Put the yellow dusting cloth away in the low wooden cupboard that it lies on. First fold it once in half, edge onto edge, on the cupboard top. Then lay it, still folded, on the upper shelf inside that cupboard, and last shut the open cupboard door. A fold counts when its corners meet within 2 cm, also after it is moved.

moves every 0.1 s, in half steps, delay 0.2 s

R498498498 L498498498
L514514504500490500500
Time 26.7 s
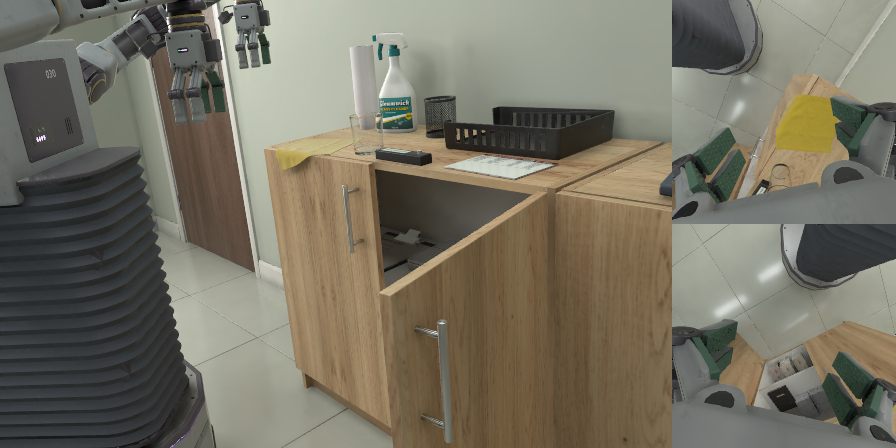C518 R436533514500600500511500599112e378490433 L446517636501600500510500599112e370482699

L542542513500476500495
L560562517500468500500
L566568517500466500494
L564566519502464498500e534496479
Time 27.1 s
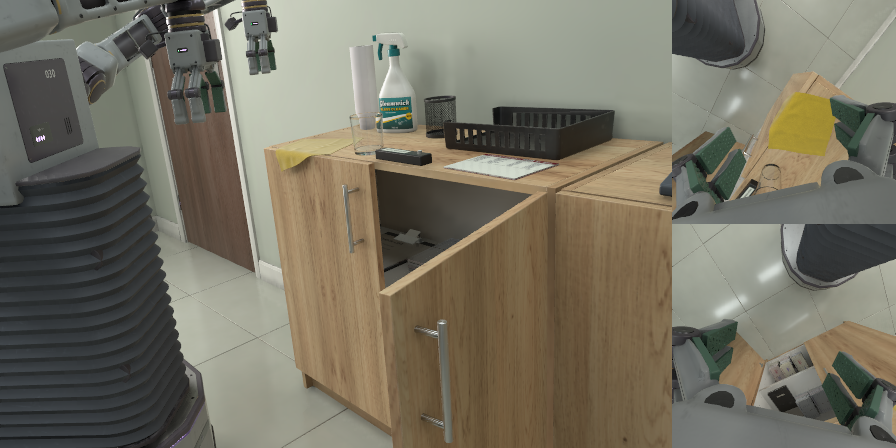C518 R436533514500600500511501599112e378490433 L452523638500600500499501600108e372482698

L562564519502464498497e537496477
L560564517500464498500e539500475
L556566515500464498500
L544570513500474498500
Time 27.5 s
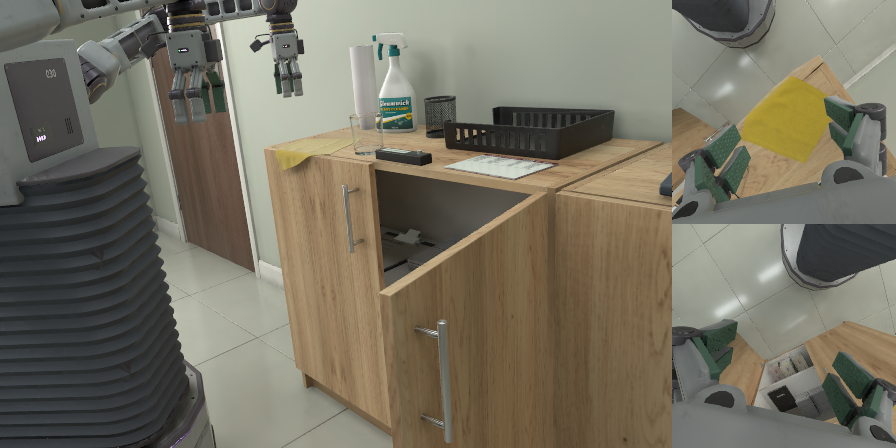C518 R436533514500600500511501599112e378490433 L466538642499600500473500596102e379483694

R498496500 L530570509500486498500e530538495
L514574504e524556505
L504576502500498498497e516552506
L498556500e510532502
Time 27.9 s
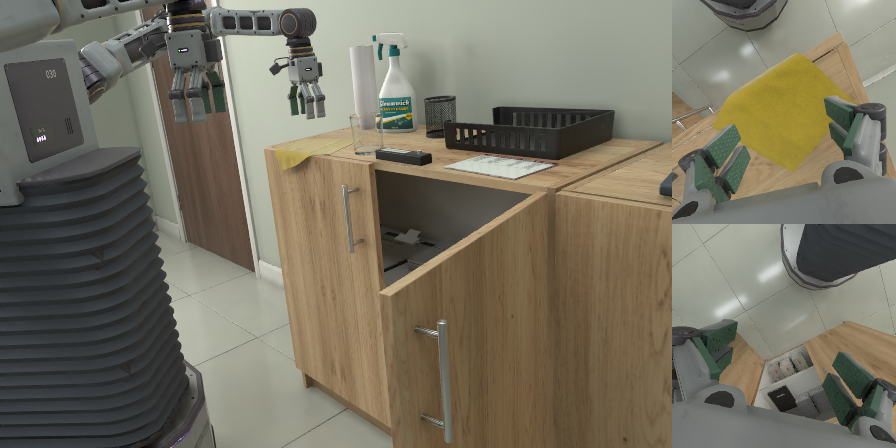C518 R436533514500600500511500599112e378490433 L475556645499600500457500590102e386490692

L496522498
L498500498
hold
hold
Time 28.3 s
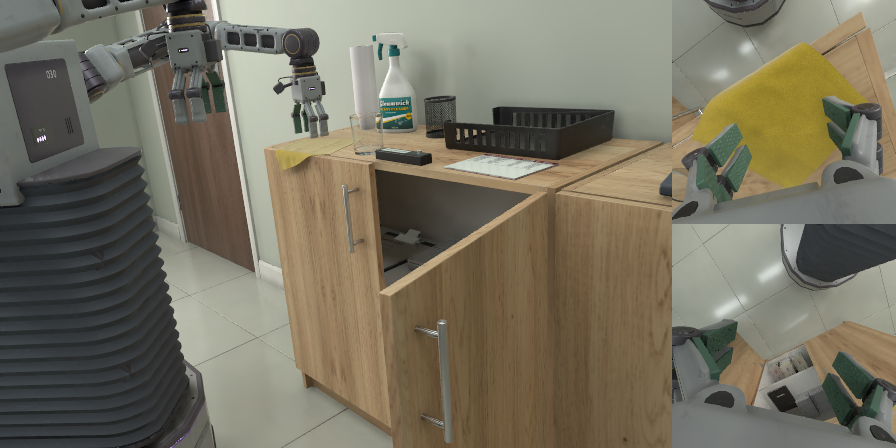C518 R436533514499600500511501599112e378490433 L475564645500600500457500590099e387494693

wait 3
L496494498
L496492498
hold
hold
